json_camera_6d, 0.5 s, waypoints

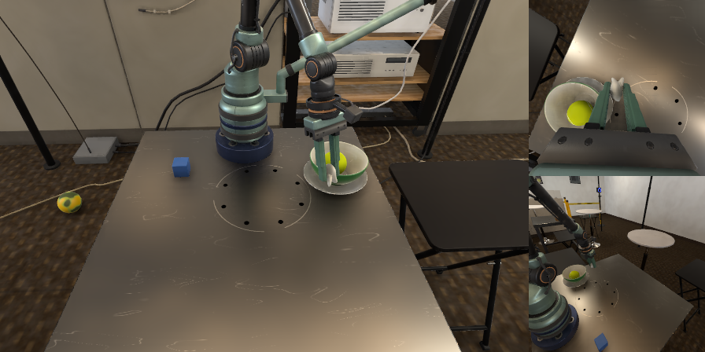R 146 -7 725, 16 87 46, -88 33 -33, 23. Camera 570, 0 -77 -64
{"arm": {"position": [0.146, -0.007, 0.725], "rotation": [0.440, 0.351, -0.826, -0.884, 0.333, -0.329], "gripper": 0.023}}

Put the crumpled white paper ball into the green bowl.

{"arm": {"position": [0.209, -0.068, 0.782], "rotation": [0.700, 0.363, -0.614, -0.708, 0.466, -0.531], "gripper": 0.020}}
